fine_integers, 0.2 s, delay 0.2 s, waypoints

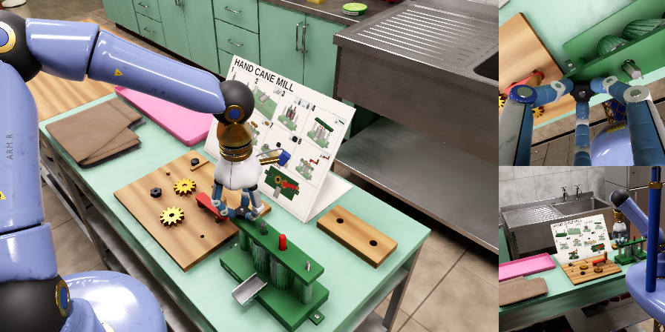R 454 30 137, 0 0 -100, -86 -52 1, 25, tips 0 -21 146, 18 10 146, -17 11 146. Base. Camera 116 -414 720, 49 59 -64, 74 -67 -5
45428,2989,13732,27306,-15442,-35,2517,0,-2070,14571,1821,1007,14631,-1709,1084,14586,0,0,0

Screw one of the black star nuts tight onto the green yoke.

45390,2976,13809,31303,-3039,-29,4290,0,-2853,14681,2700,1491,14643,-2541,1472,14701,6,-37,-13
